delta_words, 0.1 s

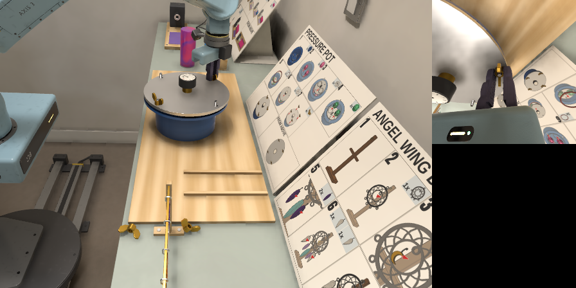R 29 415 874, 0 100 0, 63 0 78, 14. Base. Camera 549, 5 60 79, 100 -8 0

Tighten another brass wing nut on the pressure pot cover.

R right 0 cw 10 close 14 B500500500
